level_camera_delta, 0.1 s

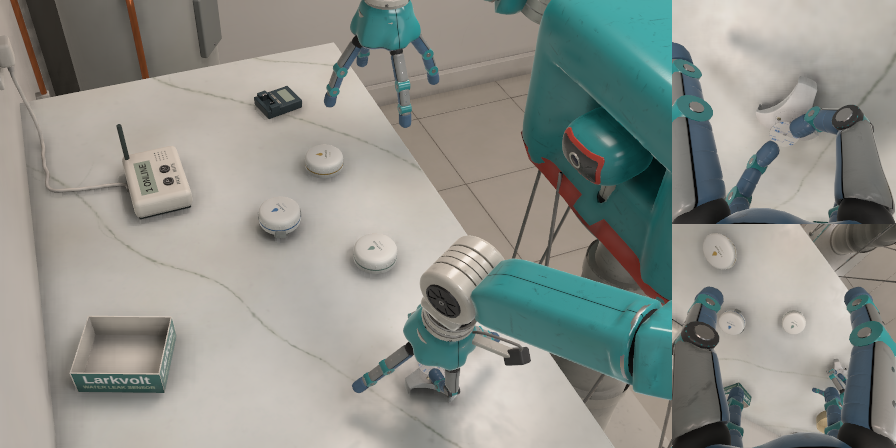R 59 559 831, 0 100 0, 34 0 -94, 126, tips 0 -73 123, 72 0 123, 0 72 123, -72 0 123. L 112 781 553, -7 98 21, 37 22 -90, 18, tips 0 16 111, 92 0 112, 0 -16 111, -95 0 110. Camera 811, 0 70 72, 100 0 0

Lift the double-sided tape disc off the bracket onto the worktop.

R500500500500500500500 L499500496509500504485t500495497i496500503m500507496r506500505
